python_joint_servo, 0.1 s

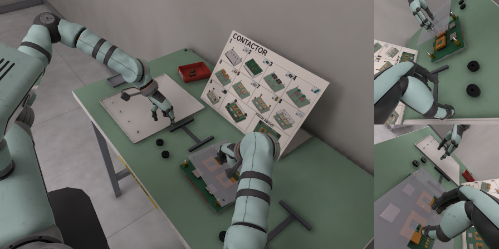R joints 82 49 -56 78 130 -83 -18, 580 -98 953, 0 -1 -100, 10 99 -1, 34, tips 12 15 104, 19 61 105, 5 62 105. L joints 115 77 -113 111 120 -33 -2, 513 182 943, 0 0 -100, -58 81 0, 33, tips 13 -8 105, 13 -71 106, 5 -37 62. Torso joints 199. Base. Camera 211 -488 1647, 36 61 -70, 86 -51 0
right.servo_j([1.435, 0.848, -0.971, 1.356, 2.261, -1.455, -0.320])
right.gripper.move(0.034)
right.move_thumb(0.012, 0.015, 0.104)
right.move_index(0.019, 0.061, 0.105)
right.move_middle(0.005, 0.062, 0.105)
left.servo_j([2.008, 1.341, -1.970, 1.944, 2.090, -0.571, -0.027])
left.gripper.move(0.033)
left.move_thumb(0.013, -0.008, 0.105)
left.move_index(0.013, -0.071, 0.106)
left.move_middle(0.005, -0.037, 0.062)
torso.move(0.199)
base.move(0.000, 0.000, 0.000)

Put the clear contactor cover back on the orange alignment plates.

right.servo_j([1.452, 0.791, -0.971, 1.310, 2.299, -1.508, -0.380])
right.gripper.move(0.019)
right.move_thumb(0.017, 0.052, 0.089)
right.move_index(0.017, 0.036, 0.096)
right.move_middle(0.005, 0.048, 0.101)
left.move_thumb(0.013, -0.009, 0.105)
left.move_index(0.013, -0.070, 0.106)
